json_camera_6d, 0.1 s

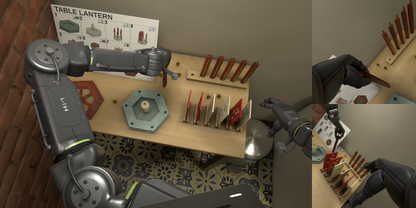R 339 47 785, -15 24 96, -13 -97 22, 81, tips 13 -10 103, 18 89 104, 3 90 105, -11 90 102, -24 88 86. L 31 -141 954, 0 35 94, -36 88 -33, 10, tips 13 -28 105, 20 -48 105, 5 -51 106, -8 -34 53, -18 -33 48. Base. Camera 1063, 0 -34 -94
{"right": {"position": [0.339, 0.047, 0.785], "rotation": [-0.981, 0.088, -0.175, -0.126, -0.967, 0.221], "gripper": 0.081, "thumb": [0.013, -0.010, 0.103], "index": [0.018, 0.089, 0.104], "middle": [0.003, 0.090, 0.105], "ring": [-0.011, 0.090, 0.102], "little": [-0.024, 0.088, 0.086]}, "left": {"position": [0.031, -0.141, 0.954], "rotation": [0.935, 0.334, -0.122, -0.355, 0.876, -0.325], "gripper": 0.010, "thumb": [0.013, -0.028, 0.105], "index": [0.020, -0.048, 0.105], "middle": [0.005, -0.051, 0.106], "ring": [-0.008, -0.034, 0.053], "little": [-0.018, -0.033, 0.048]}, "base": [0.000, 0.000, 0.000]}

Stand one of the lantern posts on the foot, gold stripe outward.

{"right": {"position": [0.339, 0.047, 0.785], "rotation": [-0.981, 0.088, -0.174, -0.126, -0.967, 0.222], "gripper": 0.081, "thumb": [0.013, -0.010, 0.103], "index": [0.018, 0.089, 0.104], "middle": [0.003, 0.089, 0.105], "ring": [-0.011, 0.090, 0.102], "little": [-0.024, 0.088, 0.086]}, "left": {"position": [-0.043, -0.106, 0.935], "rotation": [0.709, 0.659, -0.251, -0.705, 0.665, -0.247], "gripper": 0.000, "thumb": [0.013, -0.033, 0.104], "index": [0.020, -0.047, 0.105], "middle": [0.005, -0.049, 0.105], "ring": [-0.008, -0.034, 0.053], "little": [-0.018, -0.033, 0.048]}, "base": [0.000, 0.000, 0.000]}
